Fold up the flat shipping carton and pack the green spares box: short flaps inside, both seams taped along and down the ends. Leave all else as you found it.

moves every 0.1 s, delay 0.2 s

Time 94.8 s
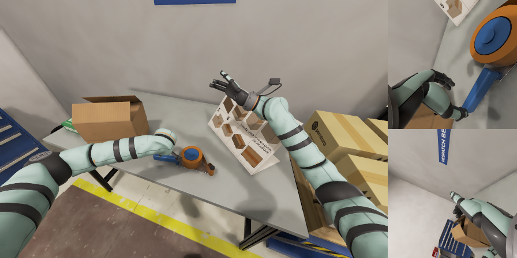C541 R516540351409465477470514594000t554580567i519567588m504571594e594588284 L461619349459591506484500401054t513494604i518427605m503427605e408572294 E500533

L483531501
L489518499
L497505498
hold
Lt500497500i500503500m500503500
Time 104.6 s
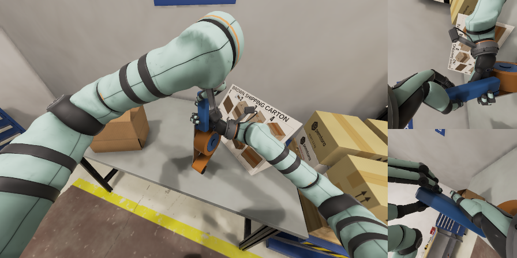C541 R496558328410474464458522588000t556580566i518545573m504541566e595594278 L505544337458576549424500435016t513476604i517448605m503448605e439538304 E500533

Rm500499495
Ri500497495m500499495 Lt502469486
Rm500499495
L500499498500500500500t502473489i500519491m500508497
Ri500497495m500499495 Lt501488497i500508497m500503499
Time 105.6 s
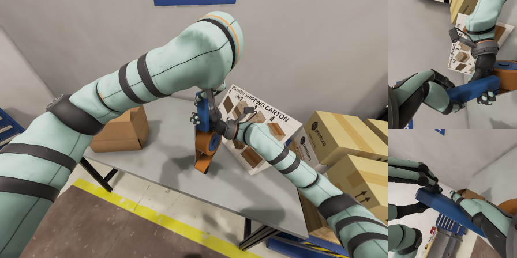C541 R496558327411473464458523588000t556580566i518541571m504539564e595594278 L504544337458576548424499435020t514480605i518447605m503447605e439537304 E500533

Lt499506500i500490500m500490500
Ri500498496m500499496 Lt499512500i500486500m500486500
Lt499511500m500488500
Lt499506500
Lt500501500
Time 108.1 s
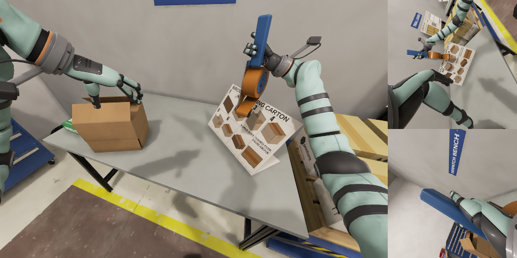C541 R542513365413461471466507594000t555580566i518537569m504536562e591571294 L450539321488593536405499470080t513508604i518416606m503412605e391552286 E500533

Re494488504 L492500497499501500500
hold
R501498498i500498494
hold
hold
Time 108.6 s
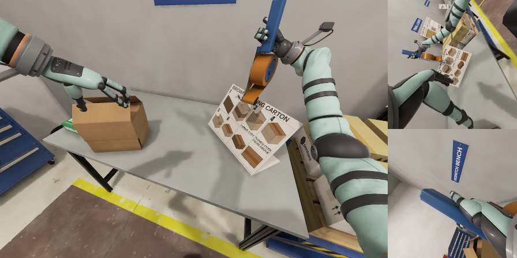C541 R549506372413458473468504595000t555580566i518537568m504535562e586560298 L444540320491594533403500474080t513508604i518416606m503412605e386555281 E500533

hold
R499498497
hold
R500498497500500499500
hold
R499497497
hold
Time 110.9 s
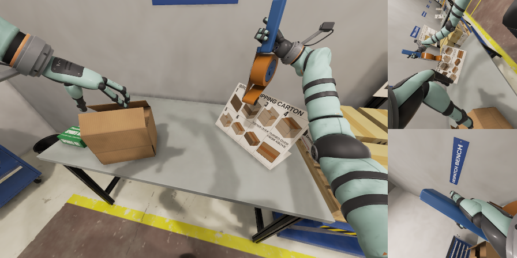C541 R549506372413458473469504595000t555580566i518537568m504535561e585560298 L444540320491594533403499474080t513508604i518416606m503412605e385554281 E500533

B507565470
B507568469
B508570468
B508571468
B508571468
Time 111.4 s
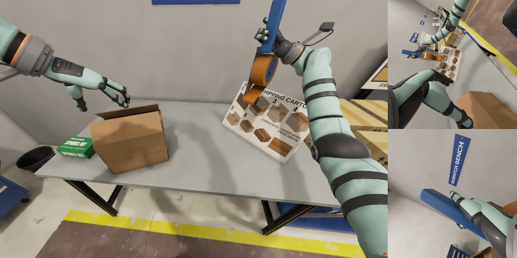C541 R549506372413458473469504595000t555580566i518537568m504535561e585560298 L444540320491594533403499474080t513508604i518416606m503412605e385554281 E500533

B508572468
B508572468
B508572467
B508571467
B508570468
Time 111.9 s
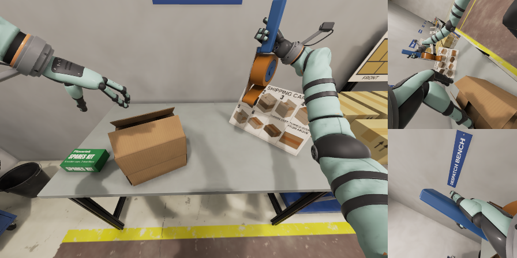C541 R549506372413458473469504595000t555580566i518537568m504535561e586560298 L444540320491594533403499474080t513508604i518416606m503412605e386555282 E500533

B507569469
B507568470
B507565471
B507562472
B506560473
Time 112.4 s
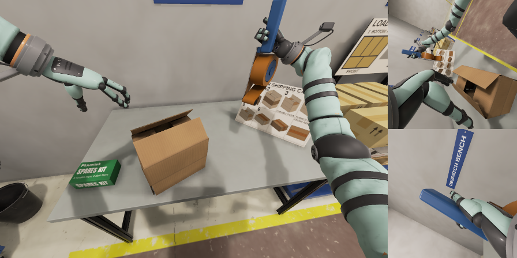C541 R549506372413459473469504595000t555580566i518537568m504535561e586560298 L444540320491594533403500474080t513508604i518416606m503412605e386554282 E500533

B506556474
B506553476
B505550478
B504546479
B504541481
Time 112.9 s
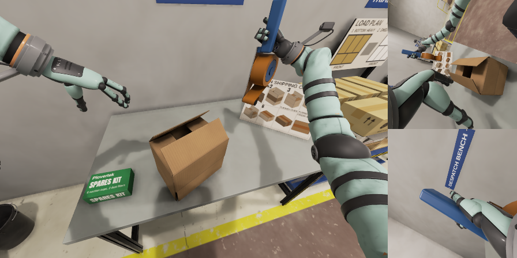C541 R549506372413459473469504595000t555580566i518537568m504535561e586560298 L444540320491594533403500474080t513508604i518416606m503412605e386554282 E500533

B504537484
B503532486
B503527487
R502498497 B502523489
B501518492
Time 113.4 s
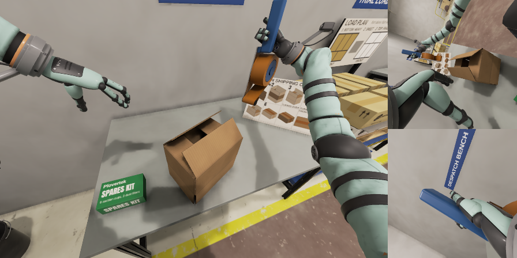C541 R549506372413459473469505595000t555580566i518537568m504535561e587560298 L444540320491594533403500474080t513508604i518416606m503412605e387554281 E500533

B501512495
B501507497
hold
hold
hold
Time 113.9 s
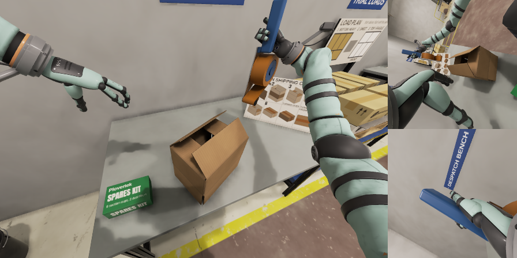C541 R549506371413459473469504595000t555580566i518537568m504535561e587560298 L444540320491594533403500474080t513508604i518416606m503412605e387554281 E500533

hold
hold
R497500499501500500500 L521508502501506500500
R497504500 L545517506502512500500e533521527
R500507501502500501500 L554521507502513500500e541525529
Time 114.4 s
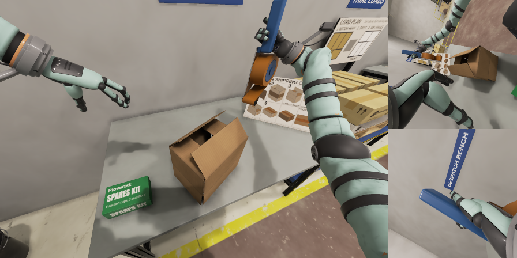C541 R549506371413458473469504595000t555580566i518537568m504535561e586560298 L444540320491594533403499474080t513508604i518416606m503412605e386554281 E500533

R501506501 L555521506503513500500e545526526
R498506500502500500500e491505503 L555521505503514500500e548527521
R497505498502500501500e489505503 L554521504503514500500e550527517
R497504499 L552520504503514499500e551526512
R497504499501500500500 L551519504503514499500e552525507
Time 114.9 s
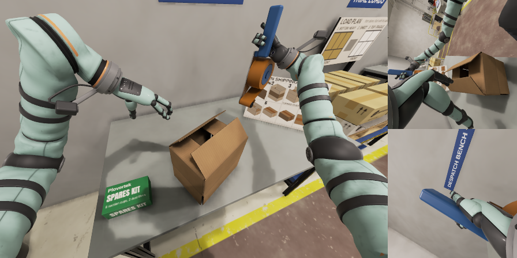C541 R548510373414457472468501595000t555580566i518537568m504535561e583563298 L472552324499593537400499498080t513508604i518416606m503412605e407566295 E500533

R497506499502500501500 L550519506503513499500e552524503
R497510499502500501500 L547521506503512500500e548522499
R496522497 L533526503502509500500e535526493
R495534495500500500500 L516531500501505499500
R494540494 L506533499
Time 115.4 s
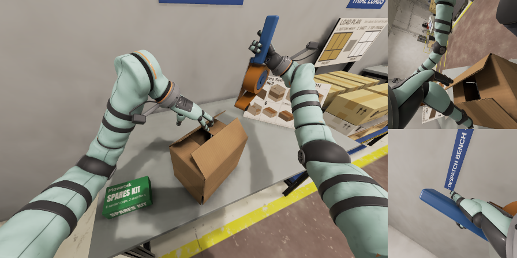C541 R547515374416455471469498595000t555580566i518537568m504535561e580567299 L501564328509591540403499523080t513508604i518416606m503412605e434578299 E500533

R493540494i500499494 L501532498501500500500
R493534493500500500500 L499527498i500497499e495519488
R494527493 L499523498i500497499e494515490
R494522494500499500500 L499519499t502499501i501497499
R495518496499499500500 L499517500t503499501i502497499
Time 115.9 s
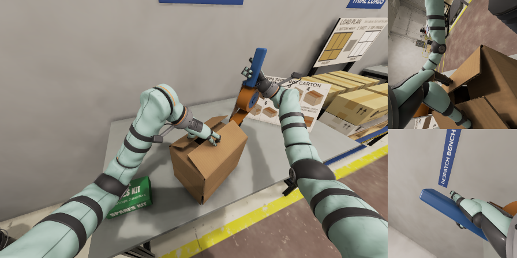C541 R545537372416453472469498595000t555580566i518536568m504535561e579582294 L506581329511591541404499527080t511509603i517415606m503412605e438592292 E500533

R497510498 L499511500t504499501i503496499
Lt504500500
Lt505501500i504495498
R499497498
Li504497499
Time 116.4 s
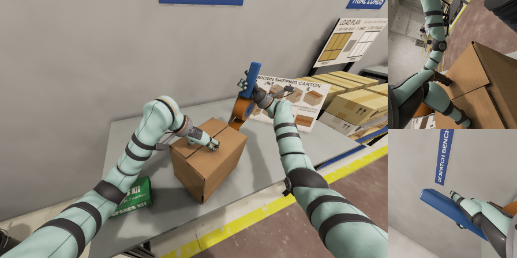C541 R543546371417452472468499595000t555580566i518536568m504535561e577588292 L506587329511591541404499527080t511508604i516414605m503412605e437596289 E500533

hold
R494496496 Lt505501500i504496499
R487495492500501501500 Li505496499
R484495489
R485497489499501501500 Li504498499
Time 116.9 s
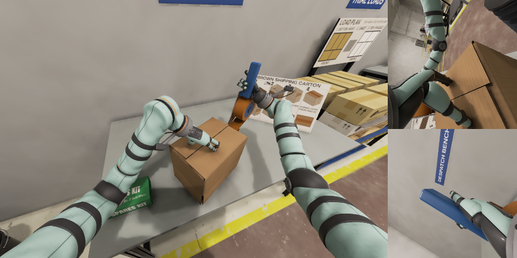C541 R543545370417452472468499595000t555580566i518536568m504535561e577588292 L506587329511591541404499527080t512508604i517413605m503412605e437596289 E500533

R487498489m500500494 Lt505502500
R488498489i501499493 Li504500500
R490497491
Rm501501494 Li503501501
Ri501499492 Lt501499500
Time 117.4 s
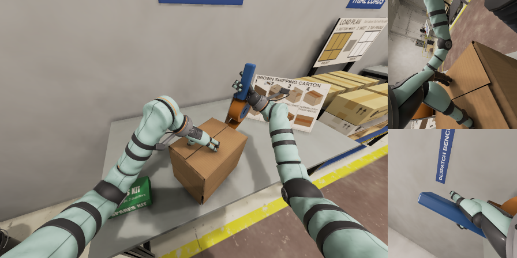C541 R536545365417451473470499595000t555580567i518535568m503534560e575595288 L506587329511591541404500527080t514509604i518411604m503412605e437596289 E500533

R497497498497500503500
Li503502500
Rm501501494 Lt500498501i503502501
R496491497
R495482495 Lt499497501i502503501
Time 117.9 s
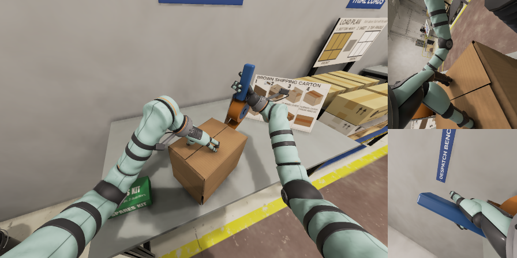C541 R535545364416452473470499595000t555580567i518534568m504534560e575596287 L506587329511591541404500527080t515511603i518411604m503412605e437596289 E500533

R494476494m501501493 Lt499497501i502503501
R494475495 Lt498494501i500504501m500502500
R495477497497500502500 Lt499489503i499507502m500504501
R496479498498500502500i500500491 Lt499486503i499508502m500505500
R496481497499500502500 Lt499489503i499507502m500502500
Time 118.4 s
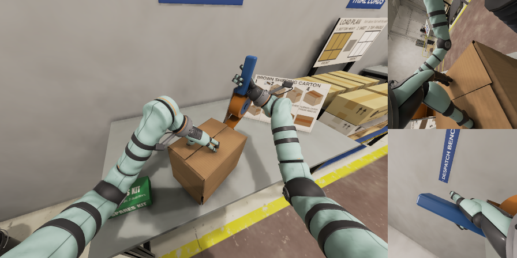C541 R534537363416453473470498595000t555580567i518534568m504533560e577593288 L506587328511591540404500527080t514511603i519412604m503412605e437596289 E500533

R495483497499500501500 Lt500493502i500505502
R494485495499500500500 Lt501496501i500504501m500498500
R493488493500500500500 Lt501498501i501503501m500498500
R490494490502500498500 Lt501499500i501502501m500498500
R486501487504500496500 Lt501500500
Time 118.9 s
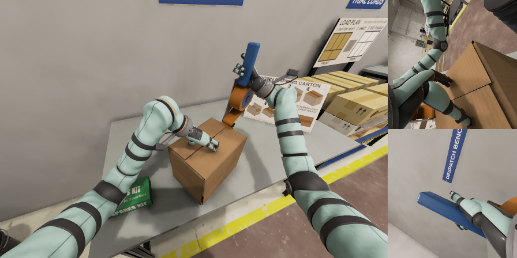C541 R533529362415456471470497595000t555580567i518534567m504533560e578589291 L506587329511591540404500527080t511506604i517412605m503416605e437596289 E500533

R483505483505500495500 Lm500499500
R479506479505500494500 Li501502501m500499500
R482505483504500495500
R492504492 Lt501501500i501501501
hold
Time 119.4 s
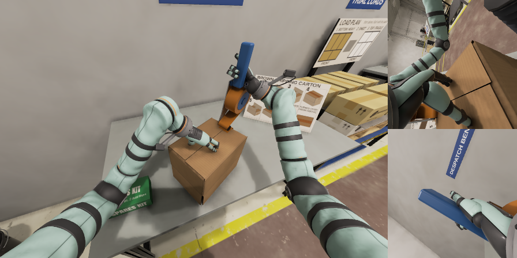C541 R525530354412464469470492595000t555580566i518534567m504533560e578593289 L506587329511591540404500527080t512507604i517412605m503414605e437597289 E500533

hold
hold
R492503494502500498500
R484504486504500496500
R482505484504500496500
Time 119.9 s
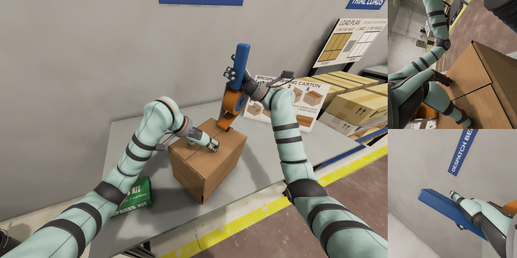C541 R523531352411467468469490595000t555580566i518534567m504533560e578594288 L506588329512591540404500528080t512508604i517413605m503413605e437597290 E500533

R481506484504500496500 L499500501
R481506484504500496500 L498495502t500501500i501500500m500499500
R482506485503500497500 L495489504500498501500t500502500i501499500m500498500
R483506485502500498500 L489483507500495500500t500503499i500497499m500497500
R485507485502499498500 L480481511501490500500
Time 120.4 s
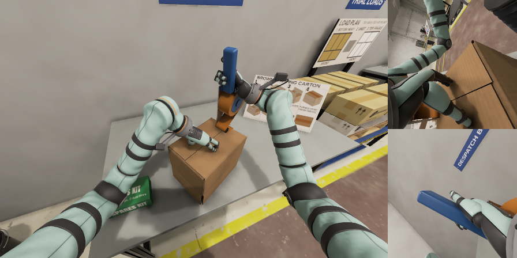C541 R513533343408481465468484593000t555580567i518534567m504533560e579595287 L506587329511591540404500527080t512508604i518414605m503413605e437596290 E500533

R486507486501499499500 L469486514501483500500e482494502
R487506488500500501500 L462494515500477500500t500499501i500501501m500502500e479501497
R488505489500500501500 L464501514500478500500e480504494
R489505490500500501500i501500492 L470506512500483500500e485507492
R489504490499500501500 L481513509500489500500
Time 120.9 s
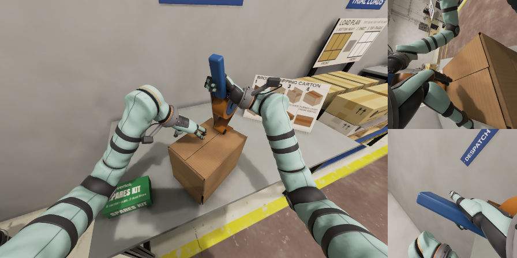C541 R505535335407491464466480592000t555580567i518533567m504533560e579597286 L492580336501591542400500502080t512510603i518412605m503411605e429592292 E500533

R489504489499500501500 L490517505500494501500
R486506485501500500500e490512494 L495513503
R482508481502499499500e489513493 L498507501500499500500
R478509478502499498500
R476509478502500498500
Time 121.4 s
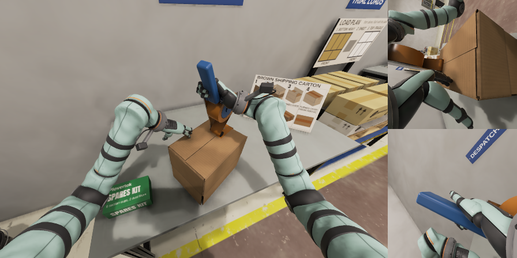C541 R498538328407499464465476591000t555580567i518533567m504533560e577598285 L482587340492591541401500483080t512509604i518413605m503413605e424597287 E500533

R476510479502500498500
R476510478503500498500
R477510477503500498500
R477510477502500497500 Li502502501
R477511477502500497500e483512494
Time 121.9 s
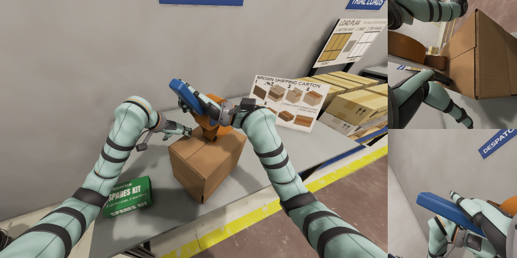C541 R486543316408513464462470588000t555580567i518533567m504533560e574600285 L482588340493591541402501483080t512509604i517412604m503413605e424598287 E500533

R477512477503499497500
R477512477503499497500
R477512477503500497500 Li502503501
R477513477503500497500
R477512477503500497500e486506495
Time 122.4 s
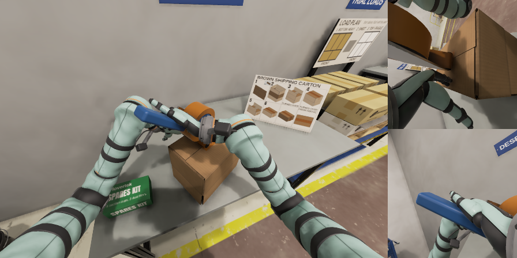C541 R473550303410527466458465584000t555580567i518533567m504533560e567602284 L482587340493591541402501482080t512509603i517412605m503413605e424598287 E500533

R479511479503500497500e491501499
R482511481503500497500e492501500 Li502503501
R484510483503500497500e493500502
R484509485503500497500e495496505 Li502504501
R485509485503500497500e497493506
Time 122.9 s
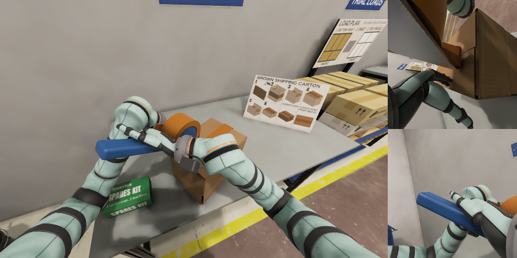C541 R462557291414541470454461579000t555580567i518533567m504533560e561602285 L482588341493591541402501482080t512509603i518412605m503413605e424598287 E500533

R486509484503500497500e496493506
R487510486503500497500e494496503
R488510488503500496500e495495504
R489509488504500496500e497491507 Li502505501
R491509490503500497500e499490507
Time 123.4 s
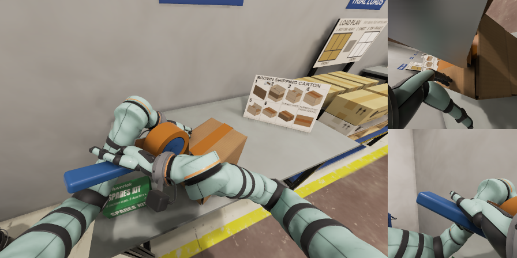C541 R454563283418551475450458576000t555580567i518533567m504533560e557597289 L482587340493591541402501482080t512509603i518412604m503413605e424598287 E500533

R495506494501500499500e501495504 Li502507502
Re502500501 Li501508502
R500499499 Li501510503
Li501511503
Li501512503
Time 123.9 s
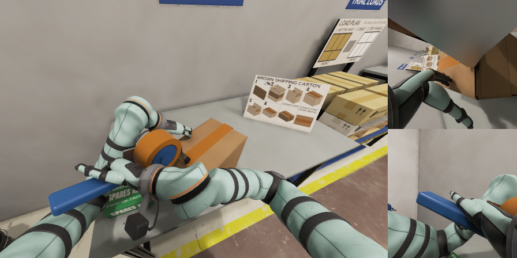C541 R450568280422558478447457573000t555580567i518533567m504533560e556592293 L482588340494591541402501482080t512509603i518412604m503413605e425598286 E500533

Li502512503
R500499500 Li502513503
L499502500
R500499500
hold
hold
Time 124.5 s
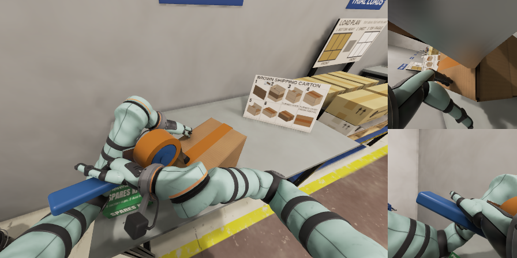C541 R450568280422558478447457573000t555580567i518533567m504533560e555592293 L482587340494591542402501482080t513509603i517415606m503413605e424598287 E500533

R498500498 Li503512502
R497500496
Li503511502
R499499498
Li503511502
Li503512502
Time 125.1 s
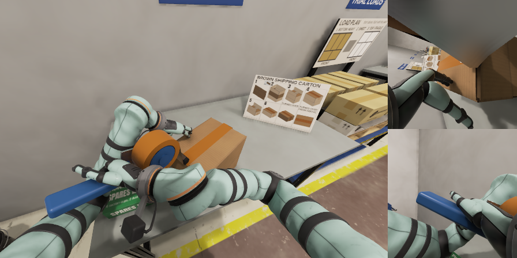C541 R449568279422558478447457573000t555580567i518533567m504533560e554592293 L482587341494591542402501482080t513509603i517416606m503413605e424598286 E500533

R500499499
R498499498e502501500
R497499496e501498501 Li503513502
Re502500501
hold
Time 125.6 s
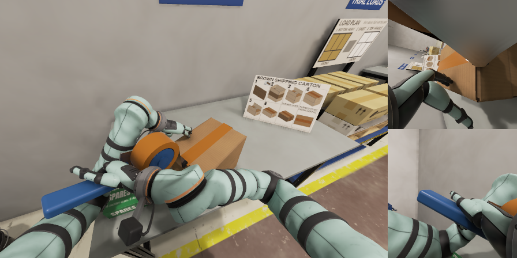C541 R448568278422558478447457573000t555580567i518533567m504533560e554592293 L482587341494591542402501482080t513509603i517416606m503413605e425598287 E500533

Li504512502
hold
R500498499
R503499502502500498500
R506499505503500497500
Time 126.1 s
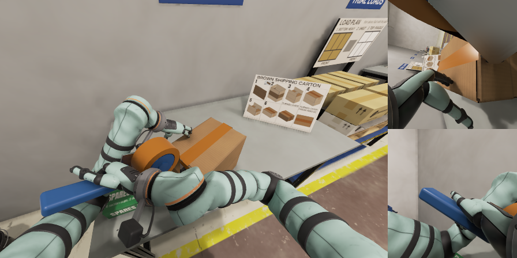C541 R448568278420556477448457574000t554581566i518533566m504533561e554592292 L482587340494591542402502482080t513509604i517417606m503413605e424598286 E500533

R507499506504500496500
R507500506504500496500
R505502505503500496500
R504503504503500497500m500502491
R503501503503500497500
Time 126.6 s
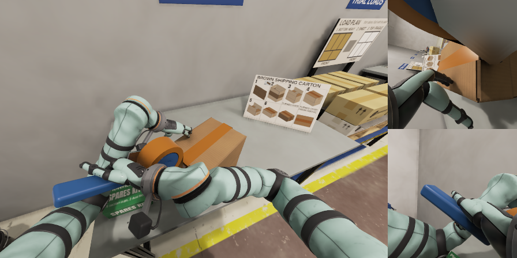C541 R451569281422558478447456573000t553582565i518533567m504532562e558590294 L482587341494591542402502482080t513508604i517417606m503413605e425598286 E500533

hold
R502499501
hold
hold
R502504501
R502509501
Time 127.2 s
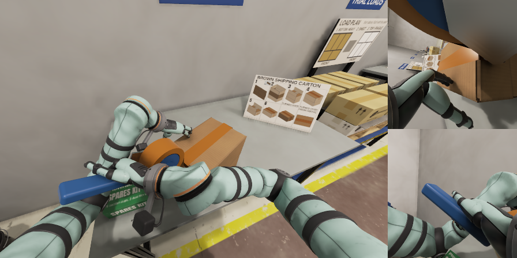C541 R451570281422559479447456572000t552583564i518533567m504532563e559591294 L482587341494591542402502482080t512508604i517417606m503413605e425598287 E500533

R502510501
R502510501
R503510501
R503511501
R502511501
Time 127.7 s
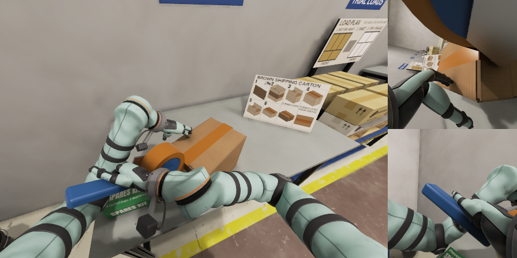C541 R451575281422559479447456572000t552583564i518533567m504532563e560594291 L482587341494591542402502482080t512509604i517417606m503413605e425598287 E500533

R502510501
R502505501
R502501501
hold
hold
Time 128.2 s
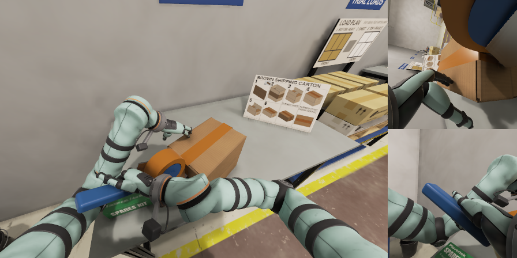C541 R451580281422559479447456572000t552583564i518533567m504532563e563598289 L482587341494591542402502482080t512509604i517417606m503413605e425598287 E500533

R505486505497500503500
R510474509492500508500
R513472512490500509500 Li504512502
R515473514490500509500
R516474515491500509500e517492503 Li504511502
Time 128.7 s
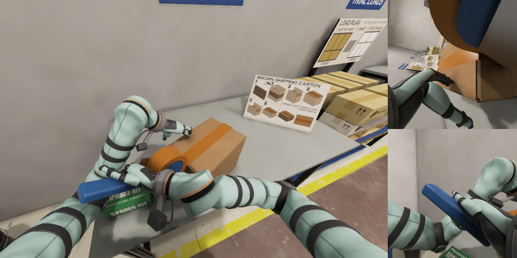C541 R453575283418551475450458576000t552583564i518533567m504532562e564598288 L482587341494591542402502482080t512509604i518417606m503413605e425598286 E500533

R515476514492500509500e515492503
R509485508496500505500e509495503
R504495503500500500500e504495503
hold
R501499501
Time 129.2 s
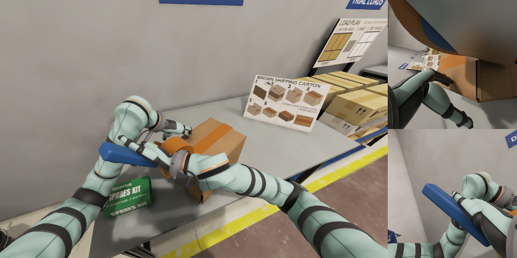C541 R459562289410529467457464583000t552583564i518533567m504532562e570598288 L482587341494591542402502482080t512509604i518417606m503413605e425598287 E500533

R498499498 L499500500
R485497485501500498500 L497483501499503503500
R473493472501500499500 L492465503499506503500e492469520
R478480476500500500500e467495506 L481453503500511502500i498494499e486462520
R491468487499500501500e484476518 L470449503500517501500i497487498e479458516
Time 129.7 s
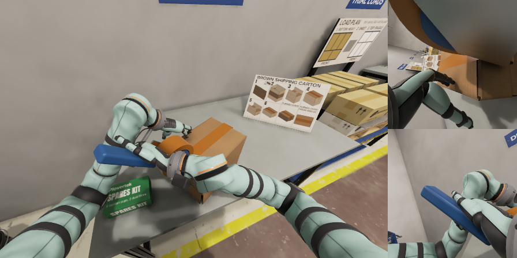C541 R456562287410528466458465583000t553582565i518533566m504532560e566600286 L481584341493591541401500484077t512509604i521425607m503413605e423595288 E500533

R501463496499500501500e493469522 L467451504500520500500i497487497e478458511
R507463502498501501500e496472518 L468456502500519500500t500494501i498497499m500502500e479461507
R515464509495502501500 L470465496499511500500i499503500m500505500e478469501
R523468515492503500500 L473473487498502500500e476477495
R533473521489504500500 L476482478497492500500i500502500m500505500e472486489
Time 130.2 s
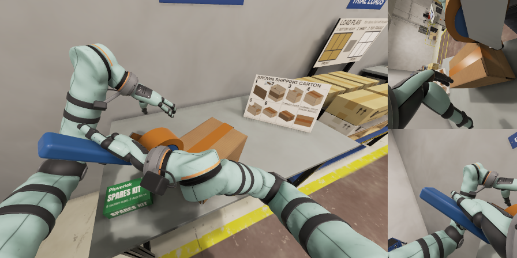C541 R452546281409523466460467585000t554581565i518533566m504532560e556591292 L467559343505591541401499514080t513508604i518415605m503413605e413573296 E500533

R542477527486505500500i500500493 L478488471497485500500t500493501i500502500m500501500e469492484
R545480529485506499500 L480492469497483501500t500499500i500500499m500501500e469493481
R546482530485506499500 L481494470497483501500t500498500i500499500e470491480
R548486531485506499500 L483495474497485500500t500503500i500497500m500498500e474491481
R549489531485506499500 L487496479497487500500t500507499i500494499m500495500e480492484
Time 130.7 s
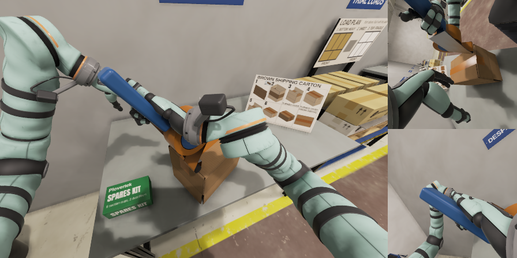C541 R470532295406514469468488594000t554581566i518533566m504532560e571582297 L452550331499592538400499498068t513500605i518420606m503418605e396565288 E500533

R550493531484506499500 L491497483497490500500t500510499i500493499m500492500
R550499531484506499500e539494482 L494497487498493500500
R549503532484506499500i501500493e534498481 L496497491499496500500
R548505532484507499500e531496481 L498498495499498500500
R548508533483507499500e528495481
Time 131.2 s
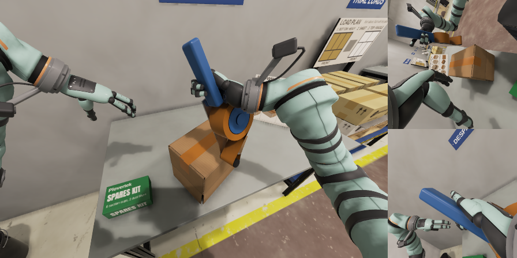C541 R497527313403504477479518596000t554581566i518533566m504532560e594576290 L445548320491594533403499476080t512509604i518412604m503411606e385560279 E500533

R549509533483506499500e525494482
R549509532483506499500e521492485
R545509529485506499500
R527505517491504498500 L500498498
hold
